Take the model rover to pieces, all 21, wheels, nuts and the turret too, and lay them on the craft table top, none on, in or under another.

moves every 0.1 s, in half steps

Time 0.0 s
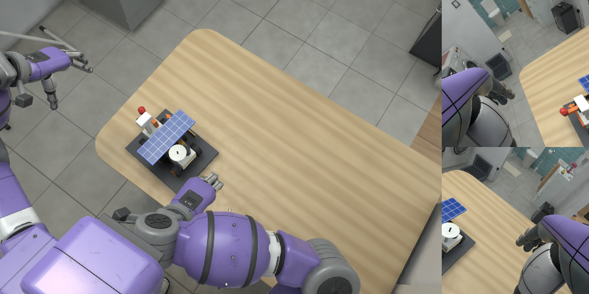C570 R488684285500600500553500585096t515488623i521606624m504606625r487607622e546654249 L415674351500600500447500415096t515512623i521394624m504394625r487393622e365687312

hold
B500503498
B500510495
B501518490
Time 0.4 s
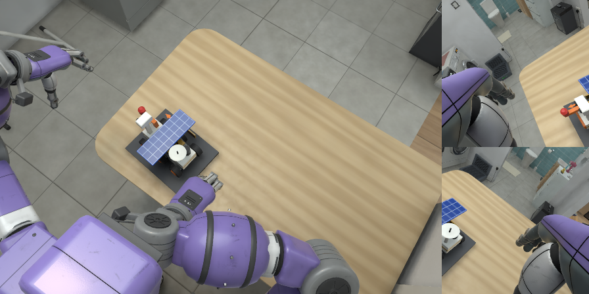C570 R487684286500600500554500584096t515488623i521606624m504606625r487607622e545654249 L415674352500600500446500416096t515512623i521394624m504394625r487393622e364687314

B501524487
B501526486
B501523488
B501516491
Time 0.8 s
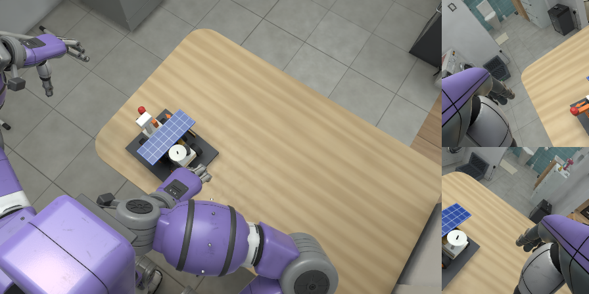C570 R481684291500600500557500582096t515488623i521606624m504606625r487607622e538654251 L411674360500600500443500418096t515512623i521394624m504394625r487393622e360687322

hold
hold
hold
hold
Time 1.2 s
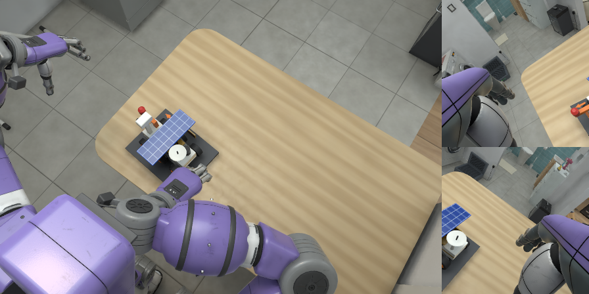C570 R481684290500600500558500582096t515488623i521606624m504606625r487607622e537654251 L412674360500600500442500418096t515512623i521394624m504394625r487393622e359687324

hold
hold
hold
hold
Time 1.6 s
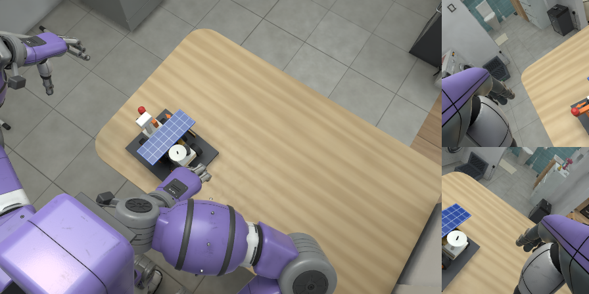C570 R481684290500600500558500582096t515488623i521606624m504606625r487607622e537654251 L412674360500600500442500418096t515512623i521394624m504394625r487393622e359687324

R500494500 L500494500
R499480498e498480497 L499480498e503484500
R499462498502500499500e497462495 L499460498502500499500e502466499
R499452498e497454492 L499450498e500454497
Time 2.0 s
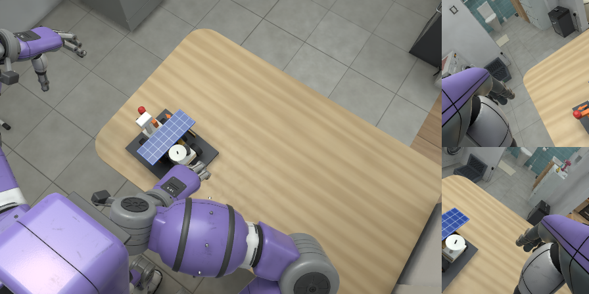C570 R481678290501600501558499582096t515488623i521606624m504606625r487607622e536650251 L411668360501600501442501418096t515512623i521394624m504394625r487393622e360683324

R500452500e497458492 L500452500e503454498
R501460502e498464494 L501460502e500458497
R501474502e499476496 L502476503e499470496
R501494502498500501500 L502496503498500501500
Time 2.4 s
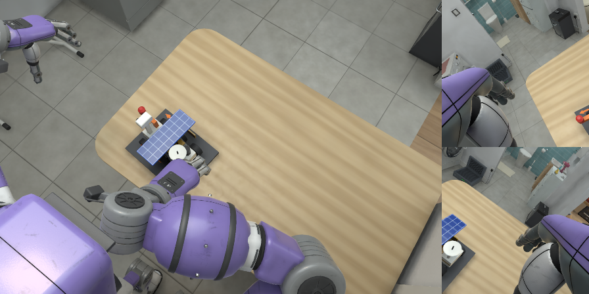C570 R481671290500600501558499582096t515488623i521606624m504606625r487607622e536642249 L412661360500600500442501418096t515512623i521394624m504394625r487393622e360674323

hold
hold
hold
hold
E500504
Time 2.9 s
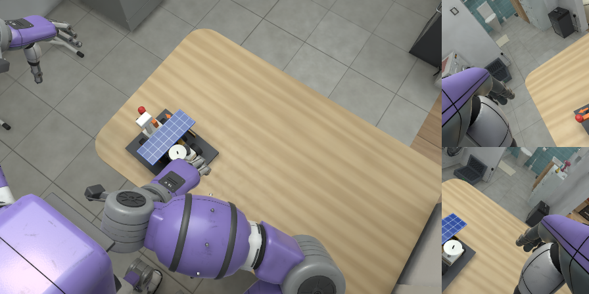C570 R481671290500600500558500582096t515488623i521606624m504606625r487607622e536642249 L412661360500600500442500418096t515512623i521394624m504394625r487393622e360674324

E500519
E500539
E500549
E500539
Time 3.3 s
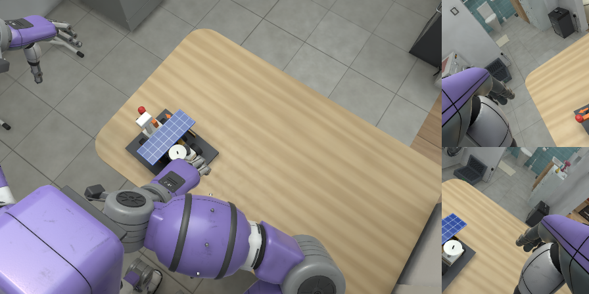C570 R481671291500600500558500582096t515488623i521606624m504606625r487607622e536642249 L412661360500600500442500418096t515512623i521394624m504394625r487393622e360674324

hold
hold
R500500500
hold
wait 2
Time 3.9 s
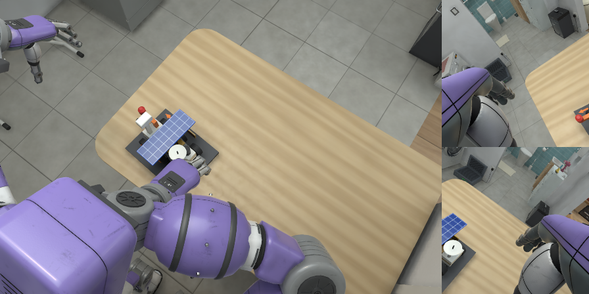C570 R481671291500600500558500582096t515488623i521606624m504606625r487607622e536642249 L412661360500600500442500418096t515512623i521394624m504394625r487393622e360674324

hold
R500502500498500501500
R498506497495498503500
R494512495492496506500
R491518491487494509500e507504495
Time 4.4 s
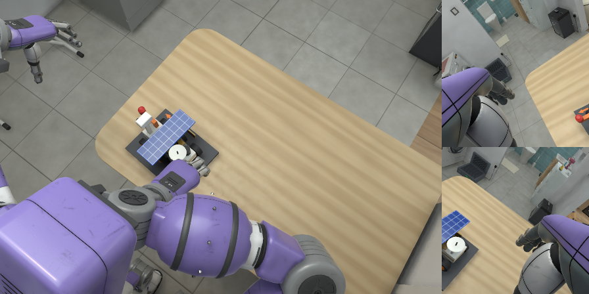C570 R480672290498600498557503582096t515488623i521606624m504606625r487607622e537644249 L412661360500600500442500418096t515512623i521394624m504394625r487393622e360674324

R488524486482490513500e509504491
R483530480477488516500e510510493
R478534476472488522500e513516494
R473530472468488527500e513518494
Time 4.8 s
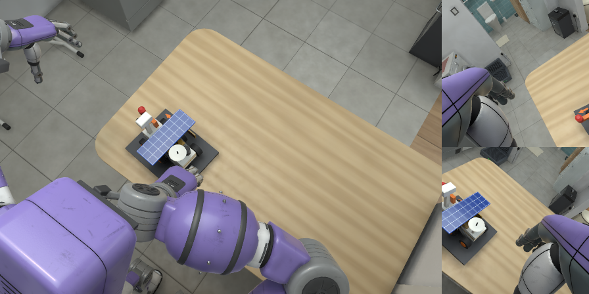C570 R476679285487597480548524584096t515488623i521606624m504606625r487607622e539646248 L412661360500600500442500418096t515512623i521394624m504394625r487393622e360674323

R470530468466486531500e516522491
R463526462463486538500e517526490
R457516460462486547500e520526486
R452506460461488552500e517524486
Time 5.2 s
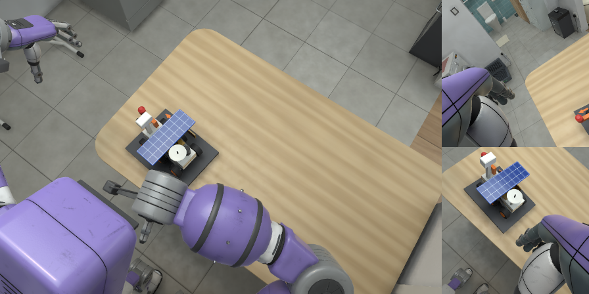C570 R467684276465581453528557577096t515488623i521606624m504606625r487607622e542651246 L412661360500600500442500418096t515512623i521394624m504394625r487393622e360674323

R450492464460494558500e521526485
R449476470460500565500e522536482
R450458481462506571500e522536479
R452440495460516575500e521534478
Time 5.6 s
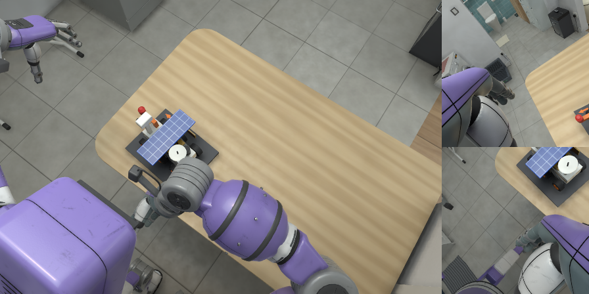C570 R455678269437541434493582557096t515488623i521606624m504606625r487607622e546657242 L412661360500600500442500418096t515512623i521394624m504394625r487393622e360674324

R456424514452530578500e518538480
R465408537444542576500e520538476
R477396561428554575500e517538478
R490396576406560569500e513536481
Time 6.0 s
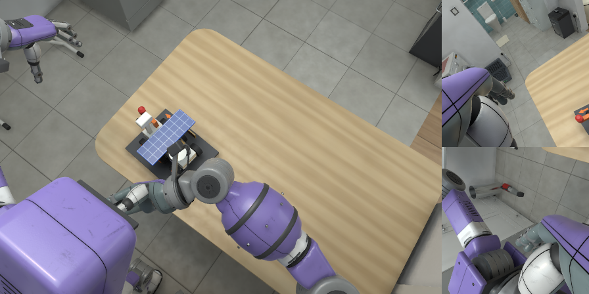C570 R446656277415474454458586529096t515488623i521606624m504606625r487607622e550664238 L412661360500600500442500418096t515512623i521394624m504394625r487393622e360674323

R499408582389556561500
R505432573385542552500
R509450565384530547500e502524496
R512468558389520544500e502522499
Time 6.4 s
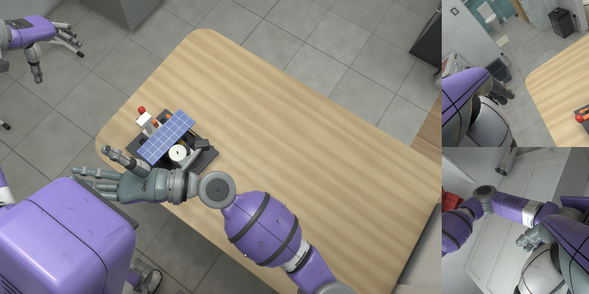C570 R447639293428433517431571487096t515488623i521606624m504606625r487607622e551670236 L412661360500600500442500418096t515512623i521394624m504394625r487393622e360674324

R516478557390518548500e500520500
R526490565388520552500e498520501
R543500575389522558500
R563512585396528564500
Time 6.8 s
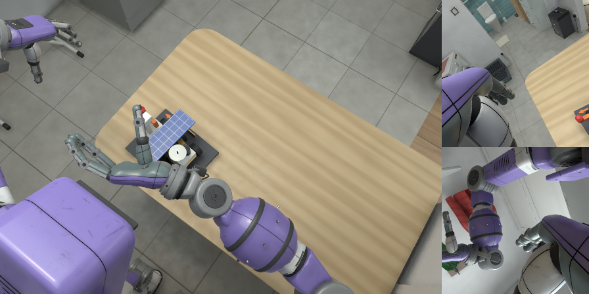C570 R455636312462457582408507461096t515488623i521606624m504606625r487607622e551673237 L412661360500600500442500418096t515512623i521394624m504394625r487393622e360674323

R582526592406536564500 L500500500
R595536590418544560500e496526505
R605546583426548557500e496520505
R614554571433550554500e495524503
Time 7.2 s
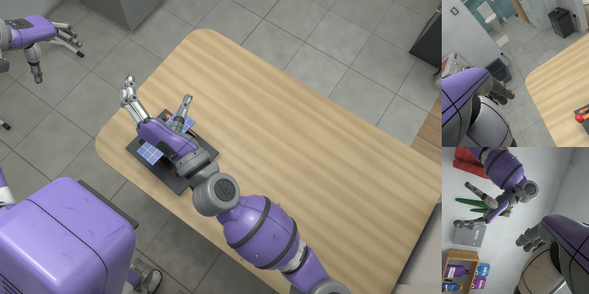C570 R473644330495504600411455498096t515488623i521606624m504606625r487607622e550679238 L412661360500600500442500418096t515512623i521394624m504394625r487393622e360674324

R616564557438550551500e493526505
R613572542441552549500e495524503
R606578525443550545500e493522505
R600580510445550544500e493522505
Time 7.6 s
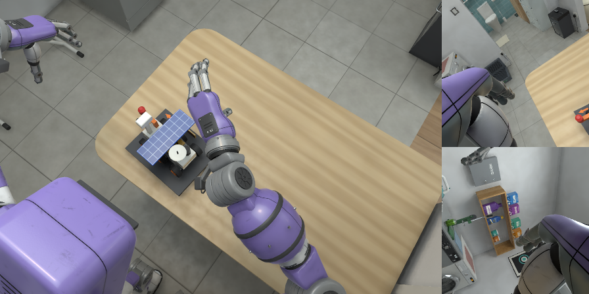C570 R498661340519551584442437552096t515488623i521606624m504606625r487607622e549683238 L412661360500600500442500418096t515512623i521394624m504394625r487393622e360674323

R588580497450548540500e493522505
R576578486453546538500e493518505
R564572479457542536500e495516503
R556568472459538532500e495514503
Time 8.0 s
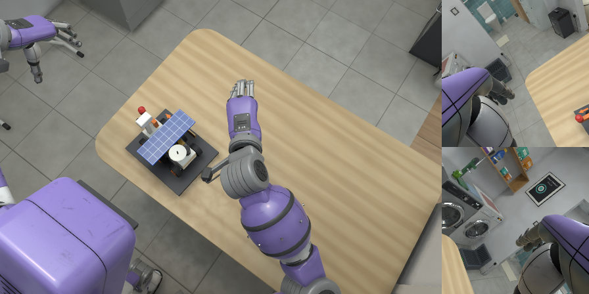C570 R517681337520586547488454588096t515488623i521606624m504606625r487607622e548688239 L412661360500600500442500418096t515512623i521394624m504394625r487393622e360674323

R546562468461536528500e495514503
R536554465466534524500e495512503
R529548465469530522500e496512501
R523540467472524520500e496510501
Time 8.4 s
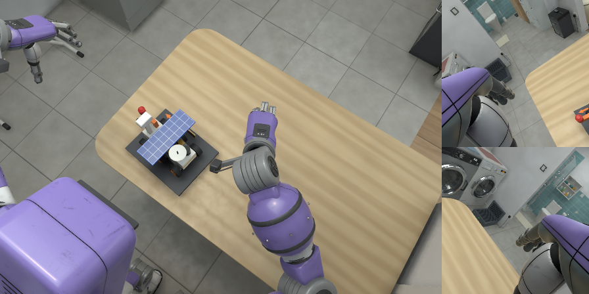C570 R524693329511597522515476596096t515488623i521606624m504606625r487607622e547691239 L412661360500600500442500418096t515512623i521394624m504394625r487393622e360674324

R518532470476520515500e497506502
R513528474479518512500e497506502
R511518480484514509500e497504502
R507512485489510505500
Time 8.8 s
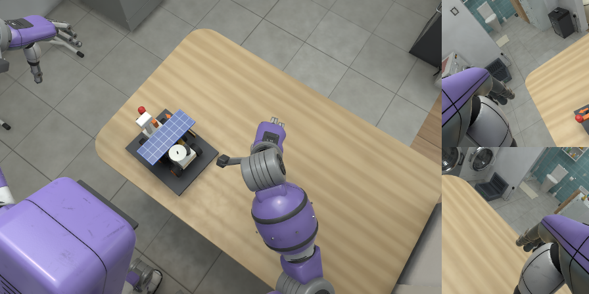C570 R528700322501600503532496595096t515488623i521606624m504606625r487607622e546692239 L412661360500600500442500418096t515512623i521394624m504394625r487393622e360674323

R503508490492506503500
R502504496
hold
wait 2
Lr500502501
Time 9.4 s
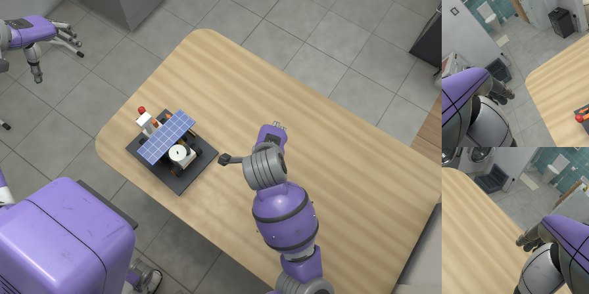C570 R528701321500600500535500594096t515488623i521606624m504606625r487607622e546692239 L412661360500600500442500418096t515512623i521394624m504394625r487393622e360674323

Li501500500m501500500r500525500
Li502500500m502500500r501555484
Li502500500r502559458
Lr502538446
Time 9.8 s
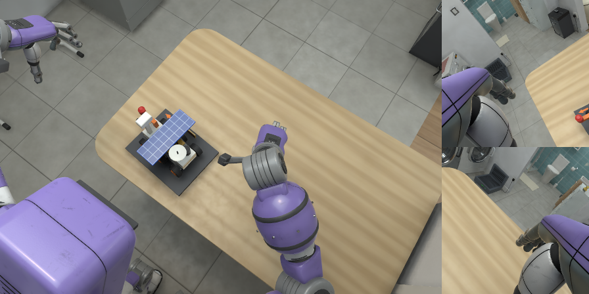C570 R528701321500600500535500594096t515488623i521606624m504606625r487607622e546692239 L412661360500600500442500418096t515512623i523395624m506394625r488448605e360674323

Lr501511464
Lr501501485
Lr501500496
hold
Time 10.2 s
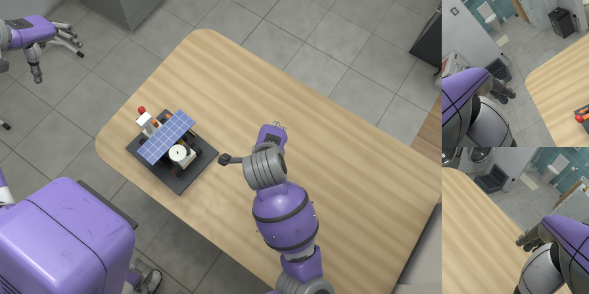C570 R528701321500600500535500594096t515488623i521606624m504606625r487607622e546692239 L412661360500600500442500418096t515512623i523394624m506394625r490460568e360674323

Rr500498500
Ri501500500m501500500r500475500
Ri502500500m502500500r501445484
Ri502500500r502441459
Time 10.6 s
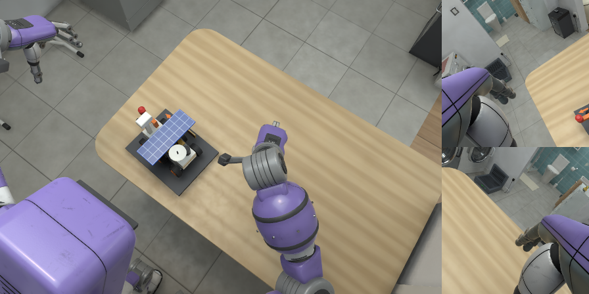C570 R528701321500600500535500594096t515488623i522605624m505606625r488578620e546692239 L412661360500600500442500418096t515512623i523394624m506394625r490460567e360674323

Rr502462446
Rr501489464
Rr501499484
Rr501500496
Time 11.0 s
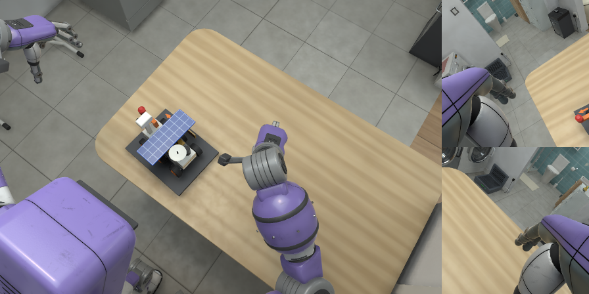C570 R528701321500600500535500594096t515488623i523606624m506606625r490541568e546692239 L412661360500600500442500418096t515512623i523394624m506394625r490460567e360674323

R498502497 L500506500500502500500
R490510493498500501500r500500499 L500524500501510502500e477506485
R482518488497500500500 L498544501501520502500e455508468
R471526484494498499500 L498562501501528502500e446510458
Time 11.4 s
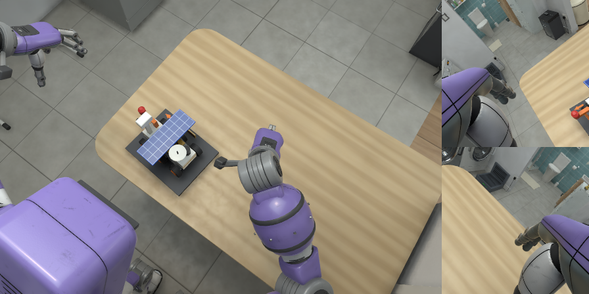C570 R526704319500600499534501594096t515488623i523606624m506606625r490540566e546694239 L412668360499600501434500425096t515512623i523394624m506394625r490460567e355675320

R465530481 L500570503501532502500e445506453
R462536478496498501500 L500572503501532502500e463516465
R461538476493498500500 L500566503501530502500
R461540476493498500500 L500570503501532502500
